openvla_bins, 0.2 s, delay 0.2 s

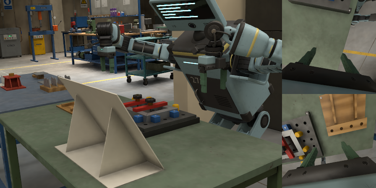R -173 -125 1772, 5 97 22, -57 -15 81, 78. L 269 -24 1268, 4 97 23, 86 -15 48, 82. Base. Camera 465, -5 -97 -22

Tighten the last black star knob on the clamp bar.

127 128 129 128 128 128 192 128 128 127 128 128 127 184 128 128 128
